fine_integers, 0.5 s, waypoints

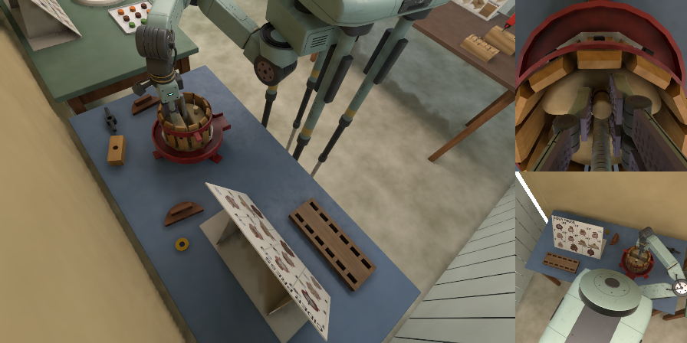R 590 -11 186, 0 -1 -100, -1 -100 1, 14. Base. Camera 695 585 840, -33 -39 -86, -87 48 12
59042,-1144,18582,31361,-147,-54,1429,0,0,0

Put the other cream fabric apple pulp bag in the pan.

58980,-1159,17932,31359,-137,-47,34,-6,-2,0
